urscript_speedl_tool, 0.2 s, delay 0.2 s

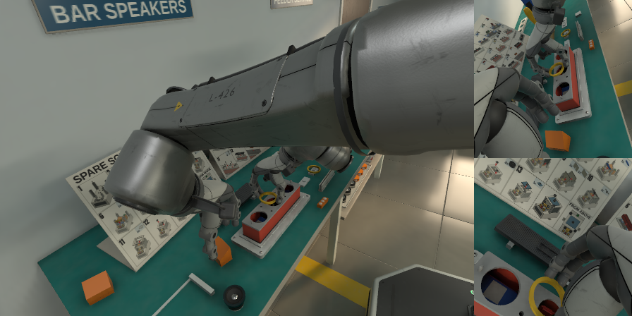R 41 459 578, -1 100 1, -78 -1 63, 47, tips 13 18 134, 25 82 135, 7 82 135, -11 44 67. L -64 347 333, 0 100 0, -30 0 -95, 66, tips 12 -10 134, 26 -92 135, 7 -92 135, -11 -44 71. Base. Camera 565, -5 49 87, 99 11 0

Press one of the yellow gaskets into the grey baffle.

speedl(in_tool([0.093, -0.003, 0.009, 0.00, 0.00, 0.00]), a=5) # right
rq_move(176) # right
set_thumb([0.000, 0.000, 0.000]) # right
set_index([0.000, 0.000, 0.000]) # right
set_middle([0.000, 0.000, 0.000]) # right
set_ring([0.000, 0.000, 0.000]) # right
speedl(in_tool([0.000, 0.000, 0.000, 0.00, 0.00, 0.00]), a=5) # left
rq_move(92) # left
set_thumb([0.000, 0.000, 0.000]) # left
set_index([0.000, 0.000, 0.000]) # left
set_middle([0.000, 0.000, 0.000]) # left
set_ring([0.000, 0.000, 0.000]) # left
set_base([0.000, 0.000, 0.00])
